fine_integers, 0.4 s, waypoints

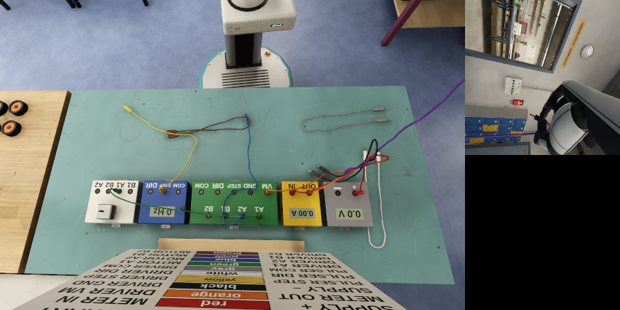R 781 237 655, 96 18 -23, -7 91 40, 0, tips 25 54 155, 26 78 157, 10 64 89, -15 61 80, -31 60 72. Base. Camera 983 -98 774, -32 -2 -95, 7 100 -5
78109,23682,65465,2233,18125,4330,0,2479,5425,15450,2640,7812,15692,963,6397,8870,-1468,6090,7966,-3147,5964,7232,0,0,0

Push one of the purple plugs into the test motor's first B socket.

77826,23332,66845,2243,17775,4305,0,2589,6518,14853,2808,6824,15180,961,6400,8862,-1413,6061,7964,-3100,5939,7289,-8,18,0
